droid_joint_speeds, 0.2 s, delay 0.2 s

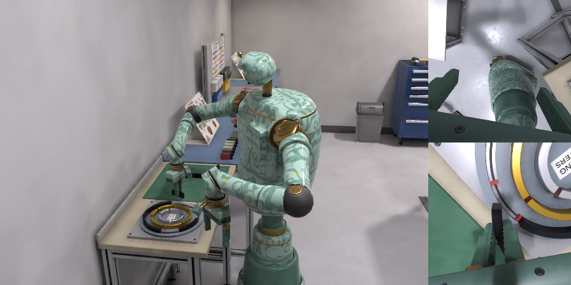R joints 69 53 -95 113 92 -88 -39, 376 -241 928, 0 0 -100, 79 62 0, 12. L joints 56 69 -65 129 108 -109 108, 337 297 1024, 0 0 -100, 27 -96 0, 110. Torso joints 436. Base. Camera 634 1437 1804, -24 -91 -35, -96 26 -3

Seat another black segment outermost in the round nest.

[-0.13, -0.09, 0.00, -0.10, -0.16, 0.12, -0.52, 1.00, 0.00, 0.00, 0.00, 0.00, 0.00, 0.00, 0.00, 0.00, 0.000, 0.000, 0.000, 0.00]
